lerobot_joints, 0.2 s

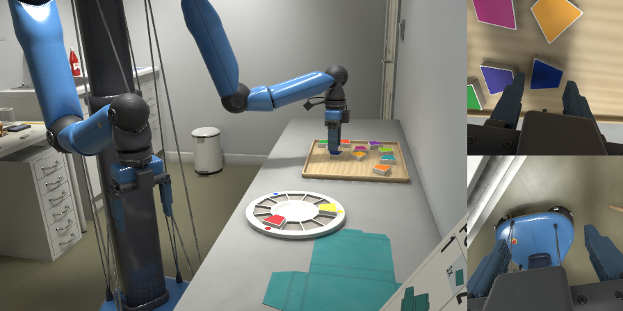R joints -12 4 110 0 -113 12, 438 -142 87, 0 0 -100, 0 -100 0, 94. L joints 60 11 94 0 -105 -28, 290 582 51, 0 0 -100, 54 -84 0, 49. Torso joints 735. Camera 1193 -393 474, -80 51 -32, 55 83 -6
{"right_j1.pos": -11.6, "right_j2.pos": 3.5, "right_j3.pos": 109.7, "right_j4.pos": 0.0, "right_j5.pos": -113.2, "right_j6.pos": 11.7, "right_grip.pos": 100, "left_j1.pos": 60.2, "left_j2.pos": 11.1, "left_j3.pos": 93.5, "left_j4.pos": 0.0, "left_j5.pos": -104.6, "left_j6.pos": -27.5, "left_grip.pos": 52, "t1.pos": 735.4}

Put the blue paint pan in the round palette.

{"right_j1.pos": -11.6, "right_j2.pos": 3.5, "right_j3.pos": 109.7, "right_j4.pos": 0.0, "right_j5.pos": -113.2, "right_j6.pos": 11.7, "right_grip.pos": 100, "left_j1.pos": 59.9, "left_j2.pos": 11.1, "left_j3.pos": 92.7, "left_j4.pos": 0.0, "left_j5.pos": -103.8, "left_j6.pos": -27.2, "left_grip.pos": 52, "t1.pos": 735.4}
